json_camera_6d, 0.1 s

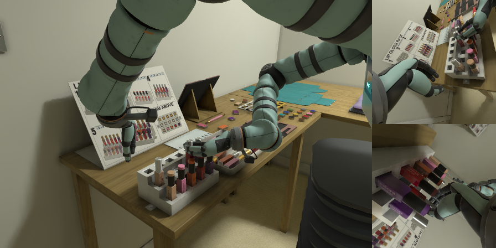R 15 61 775, -75 -5 66, -65 28 -71, 12, tips 14 27 104, 18 52 105, 4 52 105. L -130 67 625, 1 93 37, 6 37 -93, 21, tips 13 -22 104, 18 -56 105, 4 -56 105. Base. Camera 466, 0 -93 -37
{"right": {"position": [0.015, 0.061, 0.775], "rotation": [0.151, 0.957, 0.246, -0.647, 0.284, -0.707], "gripper": 0.012, "thumb": [0.014, 0.027, 0.104], "index": [0.018, 0.052, 0.105], "middle": [0.004, 0.052, 0.105]}, "left": {"position": [-0.130, 0.067, 0.625], "rotation": [0.998, -0.030, 0.057, 0.064, 0.367, -0.928], "gripper": 0.021, "thumb": [0.013, -0.022, 0.104], "index": [0.018, -0.056, 0.105], "middle": [0.004, -0.056, 0.105]}, "base": [0.000, 0.000, 0.000]}

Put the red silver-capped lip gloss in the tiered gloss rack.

{"right": {"position": [0.015, 0.064, 0.775], "rotation": [0.152, 0.957, 0.245, -0.647, 0.284, -0.708], "gripper": 0.000, "thumb": [0.014, 0.043, 0.099], "index": [0.017, 0.041, 0.101], "middle": [0.004, 0.046, 0.103]}, "left": {"position": [-0.130, 0.067, 0.625], "rotation": [0.998, -0.029, 0.057, 0.063, 0.367, -0.928], "gripper": 0.022, "thumb": [0.013, -0.023, 0.105], "index": [0.018, -0.057, 0.105], "middle": [0.004, -0.056, 0.106]}, "base": [0.000, 0.000, 0.000]}
